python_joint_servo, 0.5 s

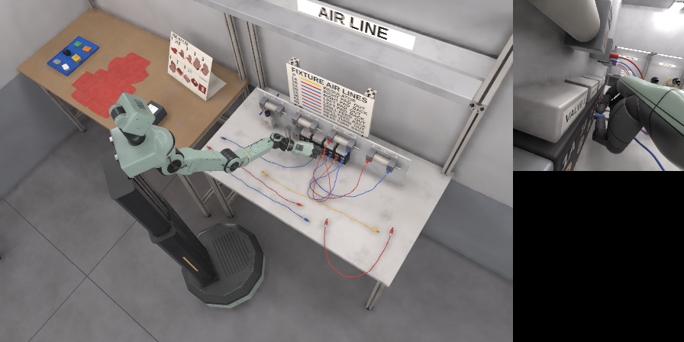R joints -18 32 37 -81 -53 130, 808 53 48, 63 -14 -77, 39 -79 47, 0, tips 18 42 127, 25 68 131, 8 54 75, -14 51 67. Torso joints 805. Base. Camera 254 -1001 1925, 9 51 -86, 90 -41 -15
arm.servo_j([-0.315, 0.555, 0.649, -1.419, -0.923, 2.271])
arm.gripper.move(0.000)
arm.move_thumb(0.018, 0.042, 0.127)
arm.move_index(0.025, 0.068, 0.131)
arm.move_middle(0.008, 0.054, 0.075)
arm.move_ring(-0.014, 0.051, 0.067)
torso.move(0.805)
base.move(0.000, 0.000, 0.000)

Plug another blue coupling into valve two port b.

arm.servo_j([-0.314, 0.551, 0.646, -1.421, -0.920, 2.276])
arm.gripper.move(0.013)
arm.move_thumb(0.020, 0.031, 0.129)
arm.move_index(0.024, 0.080, 0.130)
arm.move_middle(0.008, 0.053, 0.081)
arm.move_ring(-0.014, 0.049, 0.072)
